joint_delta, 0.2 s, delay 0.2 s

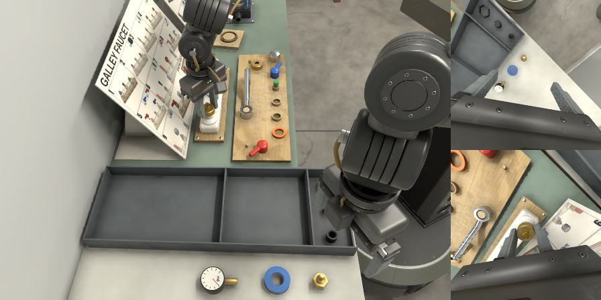R joints 101 17 -131 69 -58 22 -144, 634 -244 86, 0 0 -100, 94 34 0, 35. L joints 110 24 -110 78 -83 20 142, 602 250 239, 0 0 -100, 0 100 0, 110. Torso joints 785. Camera 838 406 761, -22 -58 -78, -90 42 -7

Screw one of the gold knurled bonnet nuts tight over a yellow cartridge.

R494498498494503500497493 L499498499495500501497500
